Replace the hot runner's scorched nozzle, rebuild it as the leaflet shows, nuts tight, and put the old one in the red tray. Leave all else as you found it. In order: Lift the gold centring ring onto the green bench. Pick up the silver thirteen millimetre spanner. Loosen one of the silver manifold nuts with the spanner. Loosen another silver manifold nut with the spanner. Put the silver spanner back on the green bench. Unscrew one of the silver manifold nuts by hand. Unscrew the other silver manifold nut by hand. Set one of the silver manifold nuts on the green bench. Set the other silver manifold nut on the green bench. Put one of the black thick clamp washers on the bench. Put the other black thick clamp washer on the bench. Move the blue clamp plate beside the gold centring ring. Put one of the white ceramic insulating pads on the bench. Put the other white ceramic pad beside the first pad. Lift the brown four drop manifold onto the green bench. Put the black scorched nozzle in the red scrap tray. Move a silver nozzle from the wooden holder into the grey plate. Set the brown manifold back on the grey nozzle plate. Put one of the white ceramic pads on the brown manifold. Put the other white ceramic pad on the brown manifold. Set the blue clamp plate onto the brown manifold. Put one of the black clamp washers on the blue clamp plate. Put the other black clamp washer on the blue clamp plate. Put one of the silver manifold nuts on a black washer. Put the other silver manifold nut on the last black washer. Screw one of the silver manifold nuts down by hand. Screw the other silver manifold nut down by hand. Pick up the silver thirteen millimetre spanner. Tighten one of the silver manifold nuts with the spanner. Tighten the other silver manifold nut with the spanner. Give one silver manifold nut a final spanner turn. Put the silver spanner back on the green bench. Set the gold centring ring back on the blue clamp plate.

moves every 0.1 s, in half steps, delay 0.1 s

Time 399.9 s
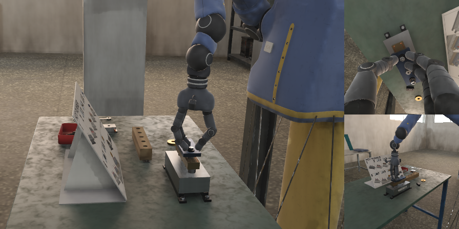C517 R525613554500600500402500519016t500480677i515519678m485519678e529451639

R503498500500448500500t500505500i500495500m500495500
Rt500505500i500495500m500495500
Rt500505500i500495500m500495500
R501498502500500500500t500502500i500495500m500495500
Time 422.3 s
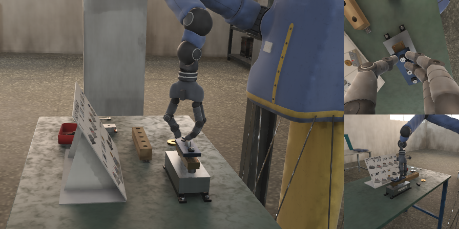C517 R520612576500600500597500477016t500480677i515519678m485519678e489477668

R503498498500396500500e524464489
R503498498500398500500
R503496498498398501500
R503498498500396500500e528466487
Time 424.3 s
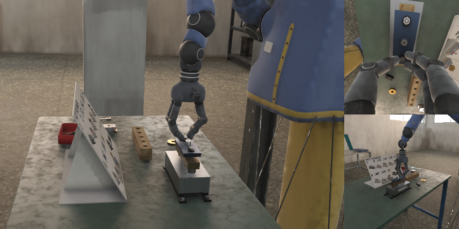C517 R521612576500600500403500476009t500484676i515516678m485516678e525442652

Rt500505500i500496500m500496500
Rt500499500i500496500m500496500
Ri500495500m500495500
Ri500495500m500495500
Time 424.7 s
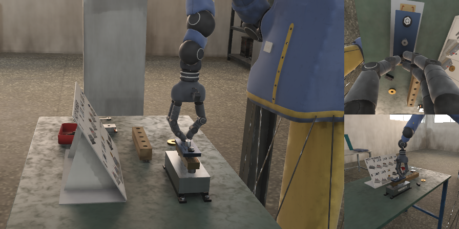C517 R521612576500600500403500476003t500486677i515512678m485512678e525442652

R502500499500528500500t500502500i500500499m500500499
R502500499500570500500t500506499i500499499m500499499
R502498499500600500500t500509497i500497498m500497498e456530518
R502498499500606500500m500495498
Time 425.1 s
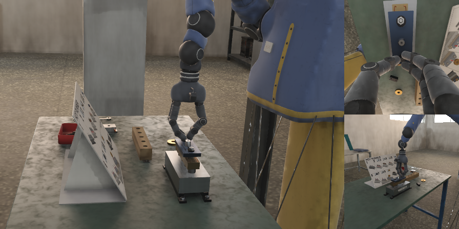C517 R521613576500600500400500500001t500486677i515509677m485510678e521444653

R502500499500608500500t500509496i500496498m500495498
R500498497500608500500i500495498e455536517
R500500500500608500500t500506498i500497499m500496499
R500500500500604500500t500504498i500498499m500497499
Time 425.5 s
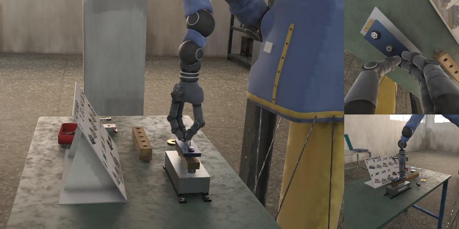C517 R521612575500600500429500571000t500487676i515509677m485510678e512451658

R500500500500604500500e460540513
R500500500500604500500
R500500500500602500500
R500500500500604500500e466542511
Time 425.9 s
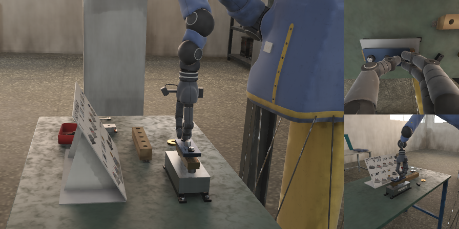C517 R520612575500600500488500599000t500487676i515508677m485510678e503458662

R501500502502604499500
R501500502502602499500
R501500502500602500500t500504499i500499500e470540510
R501500502501602502500
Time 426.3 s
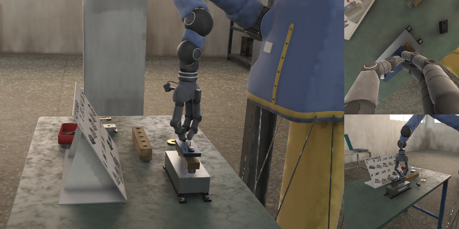C517 R520612575501600500560500580000t500488676i515508677m485510678e496467665

R504500502501602502500
R504500502500604500500e474542509
R504500502500604500500
R504500502500604500500e478540507
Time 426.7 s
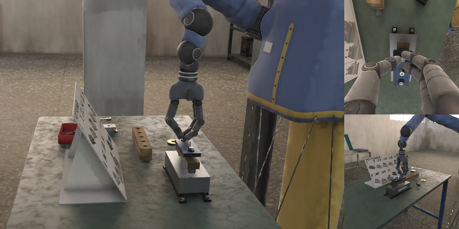C517 R520612576500600500600500509000t500488676i515508677m485511678e491474668

R504500502500602500500
R506500501500604500500t500505498i500497499m500495498e479540506
R504500499500604500500
R504500499500602500500t500506497i500496498m500493497e484538505
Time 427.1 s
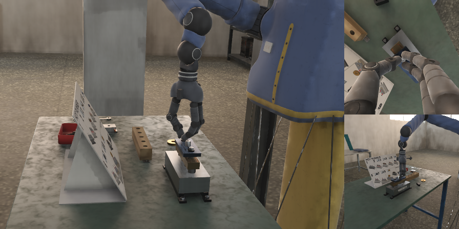C517 R520612576500600500579500438000t500489676i515509677m485511678e486482670

R504500499500600500500
R504500499500598500500e487536502
R503500498500598500500
R503500498500600500500e488534501
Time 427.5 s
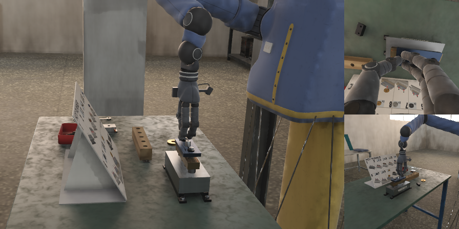C517 R520612577500600500517500401000t500490675i515508677m485511678e483489671

R503500498500598500500
R503500498500586500500t500501500i500499500m500496499e493522500
R502500499500552500500t500500501m500499500e499504498
Rt500498500i500501500m500501500e505488496
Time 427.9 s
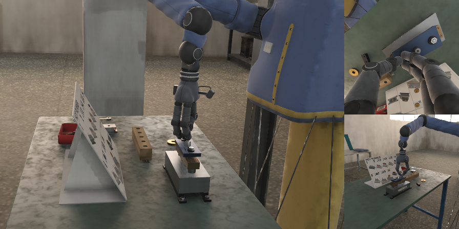C517 R521612576500600500457500410000t500492674i515508677m485511678e481495672

Rt500497500i500503500m500503500
Rt500496500i500504500m500504500
Rt500494501i500507500m500507500
R502498499t500492502i500508501
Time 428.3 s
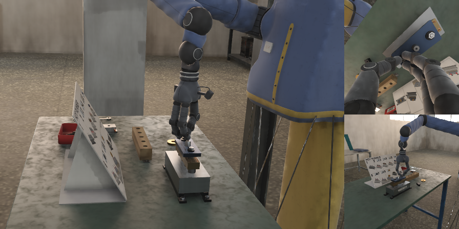C517 R521612576500600500443500418001t500488674i515510677m485513678e481493672

Rt500493502
R504498499500488500500t500497501
R503498500500452500500
R502498499501418502500e509476496
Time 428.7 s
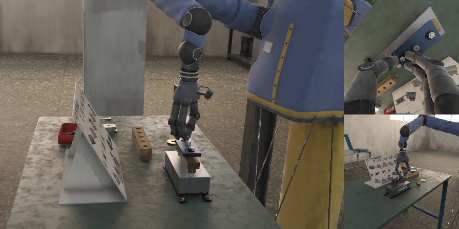C517 R521612576500600500446500416015t500480676i515518678m485519678e481493672

R502498499501404502500
R502496499500402500500t500499500e514468495
R500498500500402500500
R499496498500402500500e515468496
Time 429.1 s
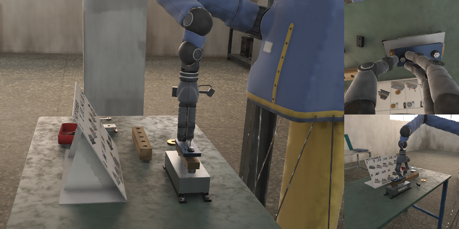C517 R521613576500600500499500400015t500481676i515518678m485519678e484487671

R500500497500402500500
R500498497500400500500e518468491
R502498496500398500500
R502496496500396500500
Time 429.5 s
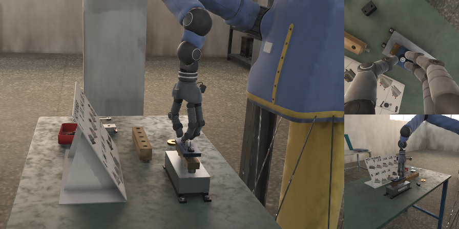C517 R520613576500600500565500424016t500480676i515518678m485519678e487480669

R502498499500398500500e522466489
R502498499498398501500
R503496498498396501500
R505496496500398500500e526468485
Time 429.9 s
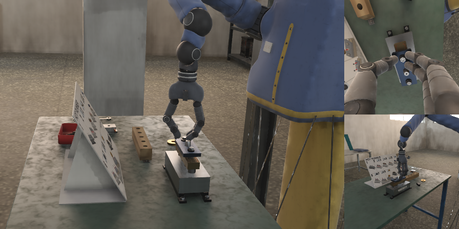C517 R519613576501600500599499490016t500480676i515518678m485519678e492472667

R503498498501396502500
R505498496501398502500e532464483
R505498496500396500500
R503496498500398500500e530466487
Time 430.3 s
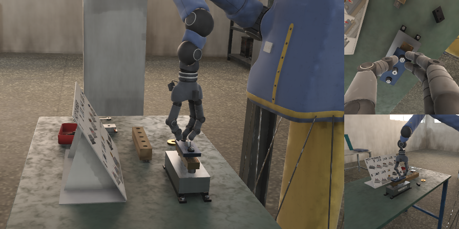C517 R520613575500600501573500568016t500480676i515518678m485519678e499464664

R504498499500396500500
R504498499500398500500e532468483
R503498500500398500500
R504498499500396500500e537468482
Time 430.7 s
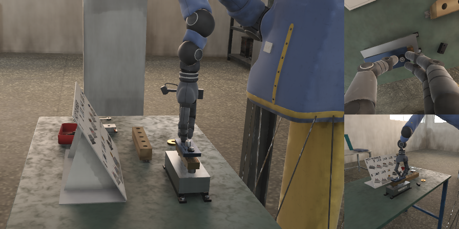C517 R520613575500600501506499600016t500480676i515518678m485519678e506456660

R504498499500394500500
R506496501500394500500e541468481
R504496502500390500500
R504498502500392500500e543472480
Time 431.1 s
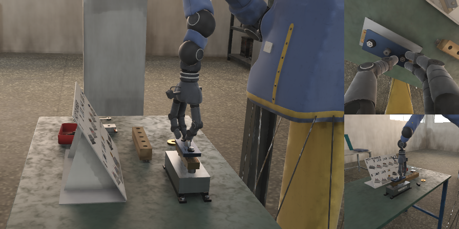C517 R521613575500600501435499576016t500480676i515518678m485519678e515449656

R504500502500392500500
R501498502500392500500e546476478
R501498502500396500500t500503500i500497500m500496499
R501498502500432500500t500504500i500496500m500494499
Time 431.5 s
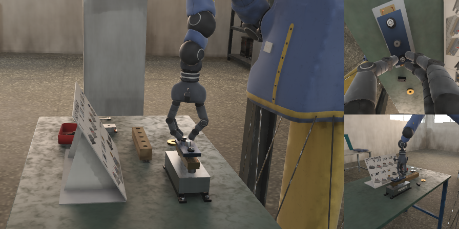C517 R521613576500600500400500506016t500480676i515518678m485519678e525442651

Rt500504500i500496500m500495500
R503498500499496498500t500504500i500496500m500496500
Rt500504500i500496500m500496500
Rt500504500i500495500m500495500
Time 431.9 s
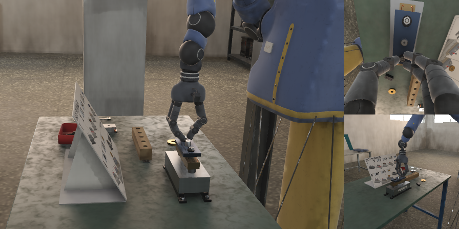C517 R521613576500600500403500476007t500484676i515514678m485513678e528441650

Rt500499500i500495500m500495500
R502498499t500499500i500495500m500496500
Rt500503499i500499499m500499499
Rt500507498i500497498m500498498
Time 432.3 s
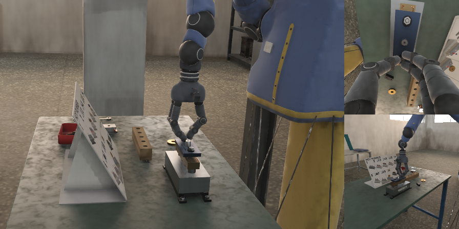C517 R521613576500600500403500476001t500485677i515509678m485509678e528441650

R503498500500504500500m500498498
R502498499500538500500t500507498m500497499e452526519
R502498499500578500500
R500500497500600500500t500504498i500497499m500497499
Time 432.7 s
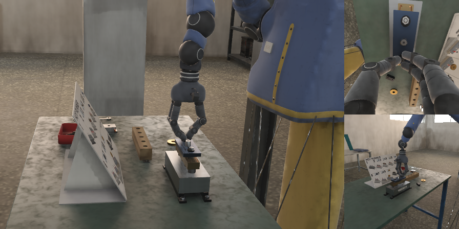C517 R521613576500600500401500487000t500488676i515510678m485509678e525442652

R500500497500608500500
R500500497500608500500
R500500497500606500500
R502498499501604502500e460538513
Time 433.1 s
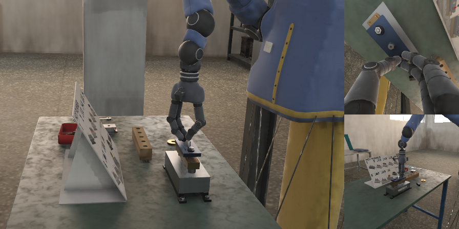C517 R521613575500600500418501558000t500487676i515509678m485509678e513450657

R502500499501604502500
R500500500500604500500e462538513
R500500500500602500500
R500500500500602500500
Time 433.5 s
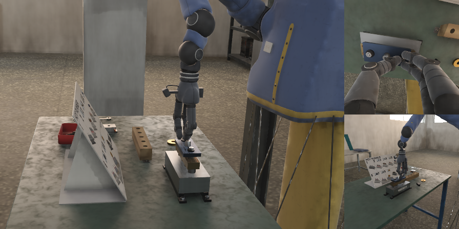C517 R520613575500600500481500598000t500487676i515509678m485509678e504457661

R500500500500602500500e465540514
R500500500500602500500
R501498502500602500500
R500500503500604500500e470542513
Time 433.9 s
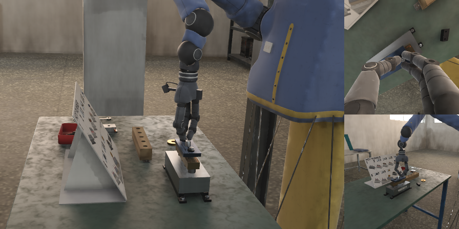C517 R520613575500600500553500585000t500488676i515509678m485509678e497465664

R501500502500604500500
R501500502500602500500e476540505
R502500503502604499500
R504500502502602499500
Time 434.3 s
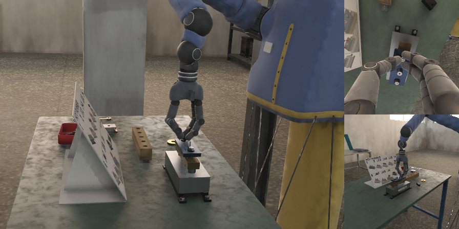C517 R520612576500600499597500525000t500489675i515509678m485510678e491473668

R504500502500604500500e479540506
R504500502501604502500
R506500501500598500500e493518500
R504500499500590500500
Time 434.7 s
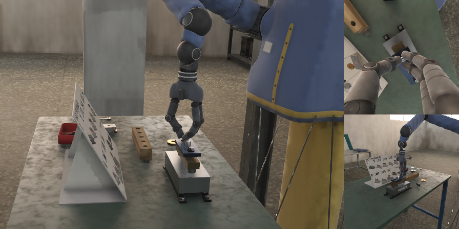C517 R520612576500600500588500452000t500489675i515509678m485511678e486481670

R504500499500588500500e490524503
R504500499500594500500t500504499i500497499m500494498
R504500499500598500500t500505498i500497498e485534504
R504500499500598500500t500506498i500496498m500493497
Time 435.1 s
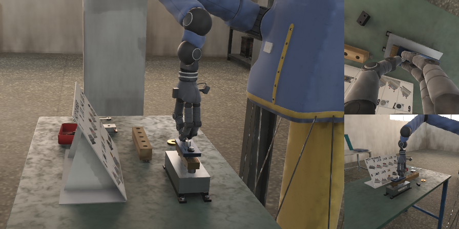C517 R520613576500600500547499412000t500489675i515508678m485511678e484485671

R503500498500598500500
R503500498500598500500e488534501
R503500498500594500500t500505498
R502498499500564500500t500502499i500498499m500498499e499508498
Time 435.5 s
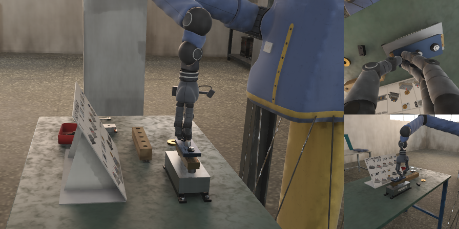C517 R521613576500600499478500402000t500490675i515508677m485510678e482492672

R502498499t500499500i500501500m500501500e506488495
R502498499501504502500t500498500i500502500m500502500e506484495
Rt500497500i500504500m500504500
Rt500496500i500505500m500505500
